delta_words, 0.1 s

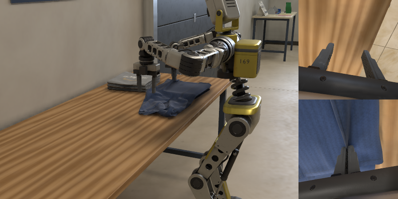R 156 582 2403, 0 100 1, -90 0 43, 2. L -16 454 1668, -1 100 0, 91 1 -42, 60. Base. Camera 1457, 0 29 96, 100 1 0

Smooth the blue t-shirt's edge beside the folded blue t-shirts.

R right 10 up 1 near 5 tipaway 0 open 2 L right 0 B500500500
